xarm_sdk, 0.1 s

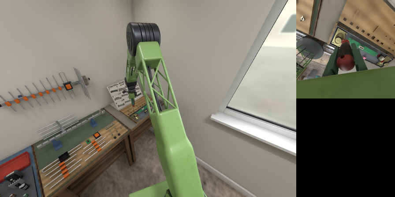R 829 92 159, 0 -1 -100, 98 -22 0, 32. Base. Camera 25 170 760, 79 -23 -56, -28 -96 0
arm.set_servo_cartesian([829.0, 92.2, 158.6, -180.0, 0.3, 77.2])
arm.set_gripper_position(264)
base.move(0.0, 0.0, 0.0)

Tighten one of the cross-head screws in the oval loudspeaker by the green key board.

arm.set_servo_cartesian([829.1, 92.2, 155.9, -180.0, 0.3, 77.2])
arm.set_gripper_position(4)
